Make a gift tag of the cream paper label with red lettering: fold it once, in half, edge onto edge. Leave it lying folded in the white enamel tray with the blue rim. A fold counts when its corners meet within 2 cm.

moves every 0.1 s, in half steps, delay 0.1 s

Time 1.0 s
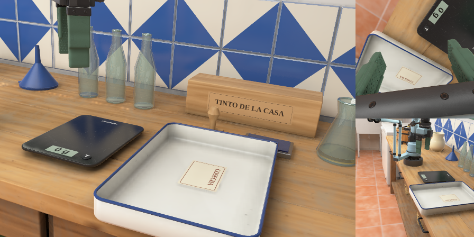C520 R463530395500600500459500591094

hold
R513502500500496500500
R535506501500488500500
R561514501500480500500
R582520502500472500500
R591526502500470500500
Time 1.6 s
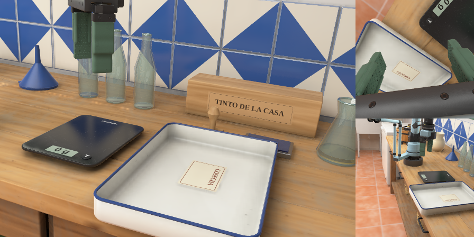C520 R473533395500600500449500586094

R593530503500468500500
R591536502501468498500
R590542501501468498500
R585550502501468498500
R581556502498468499500
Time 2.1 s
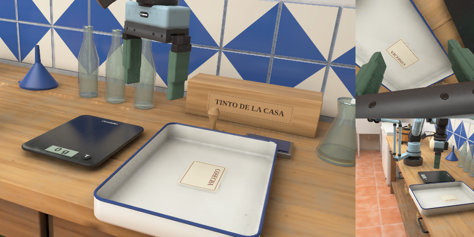C520 R495541396500600500428499570094

R573562503498468499500
R570568501501468498500
R562576500501470498500
R554580503501470498500
R541572501500472500500
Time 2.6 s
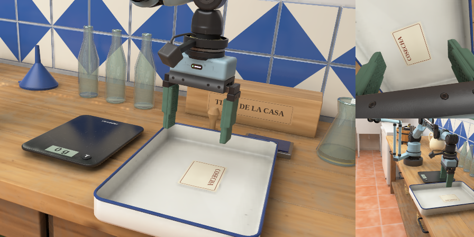C520 R515558396500600500411500545094

R526554501498480499500
R513532500498488499500
hold
hold
R500500500
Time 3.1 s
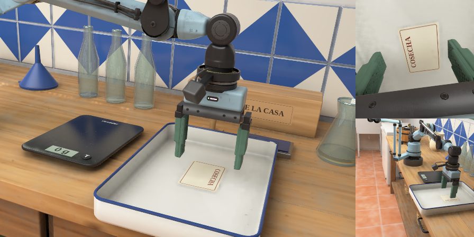C520 R521571397500600500405500530094

hold
R500502504500502500495
R498514519
R497526530500502500490
R498536528
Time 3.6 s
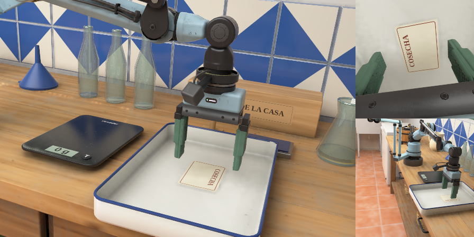C520 R521573399500600500405500531094

R498538519
R498528508
R501518503
R500514500
R500512500
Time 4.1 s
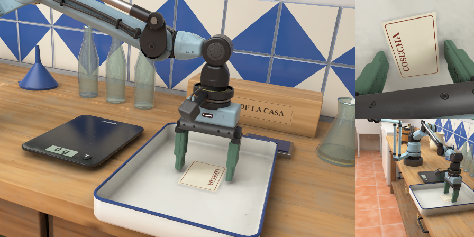C520 R521580403500600499405500532084

R500508500
hold
hold
R500504500500502500460
R500504500500502500460
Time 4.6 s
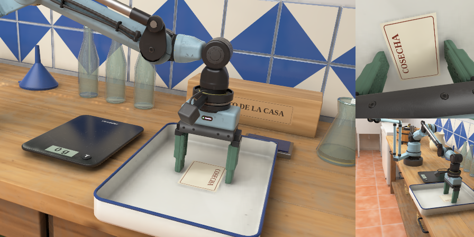C520 R521581403500600500405500532084

R500504500500500500460
hold
hold
R500504500500500500460
R500504500500500500490
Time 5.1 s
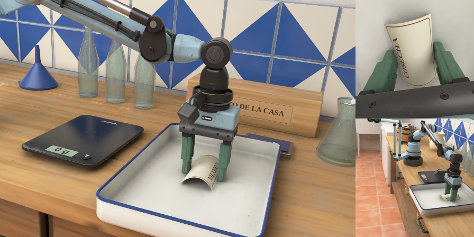C520 R521581403500600500405500532049

R500504500500500500490
R500504500500500500490
R500504500500500500490
R500504500500500500490
R500504500500500500490
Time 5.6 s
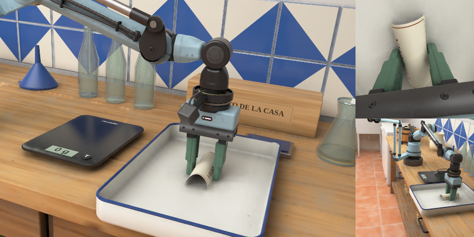C520 R521581403500600500405500532032

R500504500500500500490
R500504500500500500490
R501504498500500500490
R500504500500500500490
R500504500500500500492
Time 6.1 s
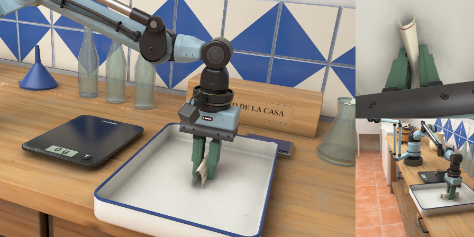C520 R521581403500600500405500532013

R500504500500500500494
R500504500500500500490
R500504500500500500491
R500504500500500500495
hold
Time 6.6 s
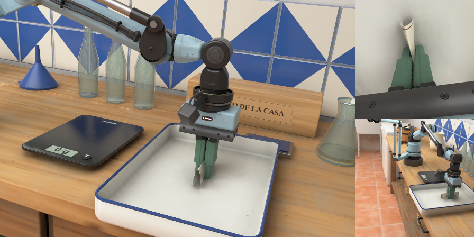C520 R521581403500600500405500532006

hold
hold
hold
hold
hold
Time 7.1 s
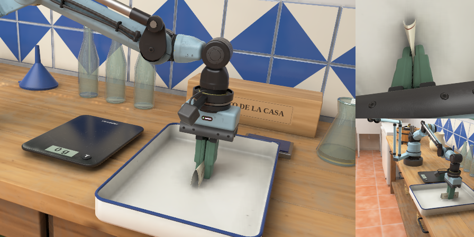C520 R521581403500600500405500532006

hold
hold
R500500500
R500498500500500500540
hold
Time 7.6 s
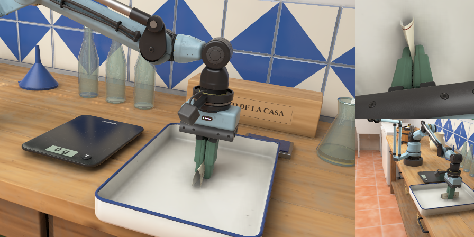C520 R521581403500600500405500532006

R500498500
R500498500
hold
hold
hold
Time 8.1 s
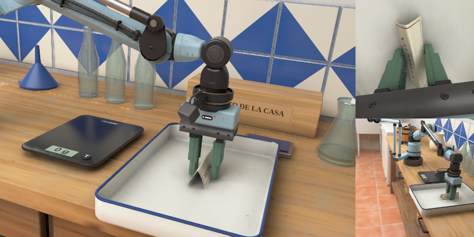C520 R521581403500600500405500532037

hold
R501498503500500500491
R506492516
R510484531500500500482
R513480539
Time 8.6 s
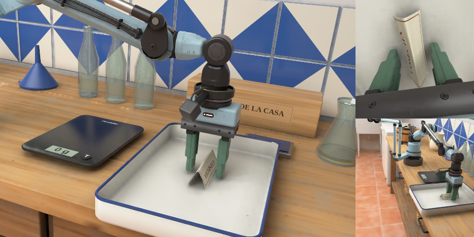C520 R521580405500600500405500532042

R512480536
R508488521
hold
hold
R500502500500500500472
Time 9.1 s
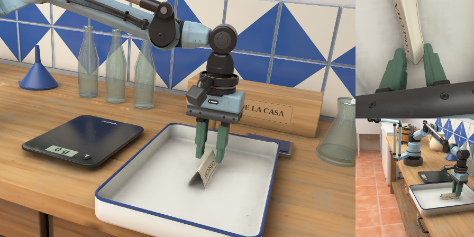C520 R523576411500600500405500532028

hold
hold
hold
hold
hold
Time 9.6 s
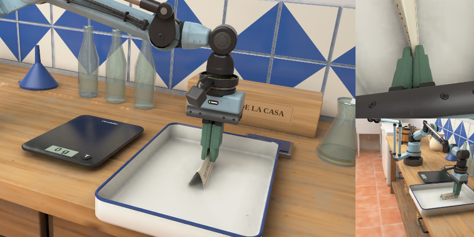C520 R523577411500600500405500532002

R500500500500500500526
hold
hold
hold
hold
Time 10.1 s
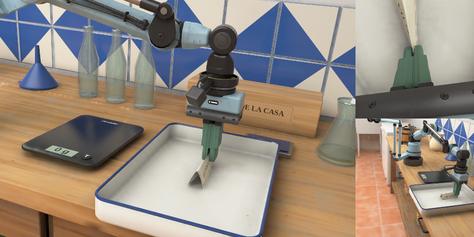C520 R523577411500600500405500532003

hold
R498498495
R490498469
R479498440
R473496424
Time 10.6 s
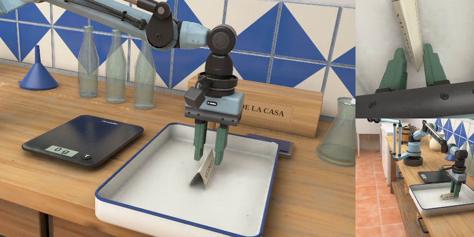C520 R522576406500600500405500532028

R473496428
R483498455
R496500485
R501500498
R500500500500500500472
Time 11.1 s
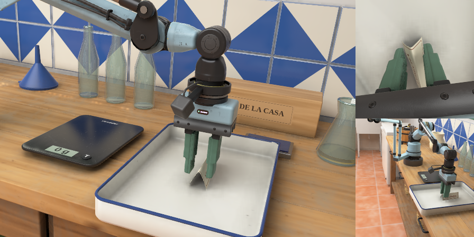C520 R518576394500600500405500532028

hold
hold
hold
hold
hold
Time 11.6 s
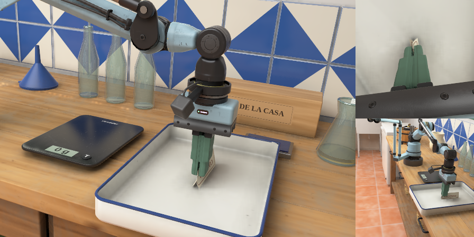C520 R518576394500600500405500532002

hold
hold
R500498500496500489500
R500498500492500479500
R500498500489500471500
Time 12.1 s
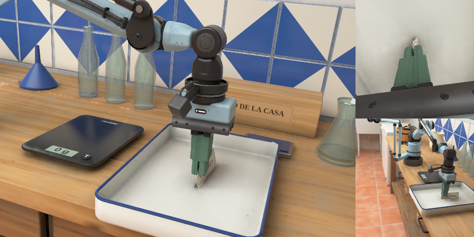C520 R518576394505600498405506532002

R500496500489500466500
R499496502488500464500
R500498500488500464500
R500500500488500464500
R500500500487500466500
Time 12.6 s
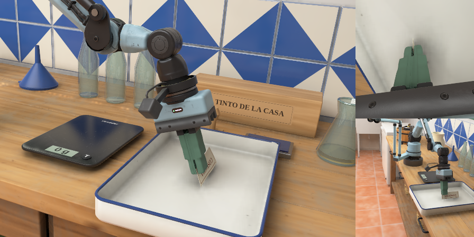C520 R518575394533594489411535530002

R500502500487500466500
R500502500489500466500
R500502500489500471500
R500502500491500476500
R500502500495500487500
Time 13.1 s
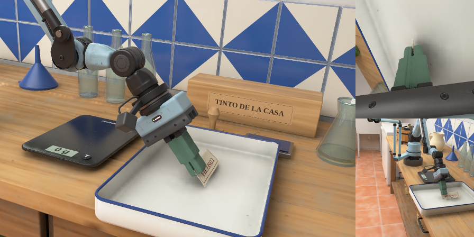C520 R518575394562576479428565524002

hold
hold
R500500500500500500526
hold
hold
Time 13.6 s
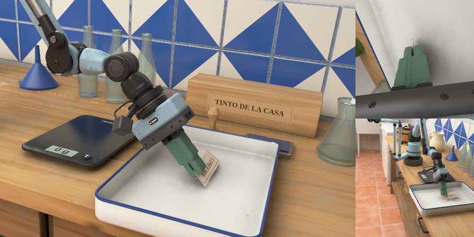C520 R518576394565573478431568523002

hold
hold
hold
R500500500502500501506
R493496501503500508500
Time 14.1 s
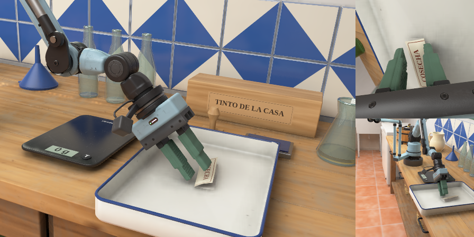C520 R518576394565573478431568523028

R486492502507500514511
R488484501512498523500
R495474498514498528511
R501470494515498529500
R504472491515498529511
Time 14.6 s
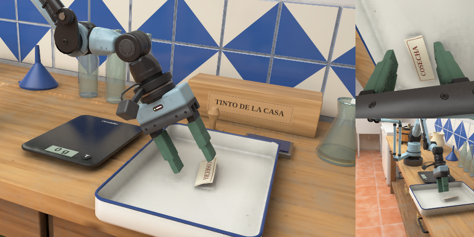C520 R516571394550585486419552528056

R509472491515498529500
R511472490514498531511
R513472491514498531500
R512472492514500528511
R512472492514500528500
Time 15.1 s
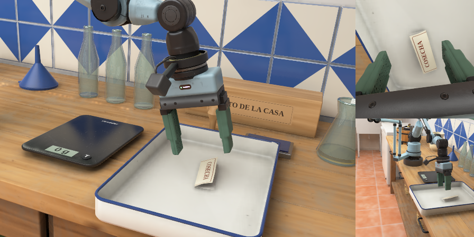C520 R518563392524597499408523532084

R514472493514498528505
R511478496512498523500
R505484498509500515500
R503492499504500506500
hold
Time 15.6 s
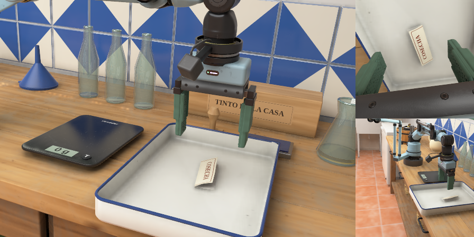C520 R520557391504600509405500532094

R500500500500500500500
hold
hold
hold
hold
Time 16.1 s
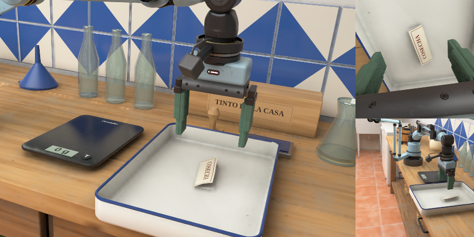C520 R520557391503600509405500532094

hold
hold
hold
hold
hold
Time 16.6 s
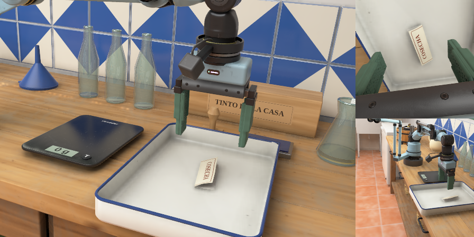C520 R520557391503600509405500532094

hold
hold
hold
hold
hold
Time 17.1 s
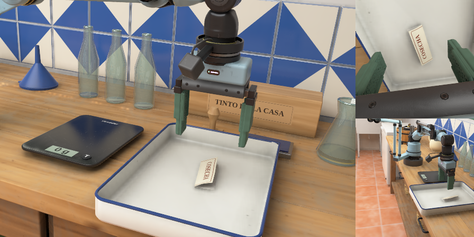C520 R520557391503600509405500532094

done
